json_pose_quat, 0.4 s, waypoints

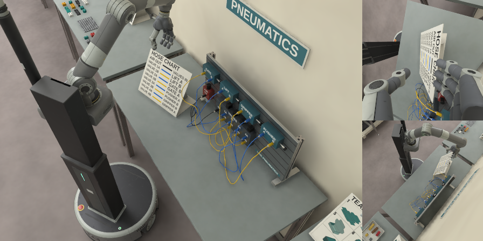R 587 -124 377, -24 8 -97, 92 -29 -25, 60, tips 0 -43 176, 30 41 178, 0 40 178, -30 40 178. Base. Camera -719 -960 1515, 57 31 -76, 46 -89 -2
{"arm": {"position": [0.587, -0.124, 0.377], "rotation": [0.103, -0.801, -0.585, 0.075], "gripper": 0.060, "thumb": [0.000, -0.043, 0.176], "index": [0.030, 0.041, 0.178], "middle": [0.000, 0.040, 0.178], "ring": [-0.030, 0.040, 0.178]}, "base": [0.000, 0.000, 0.000]}

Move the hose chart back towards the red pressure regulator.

{"done": true}
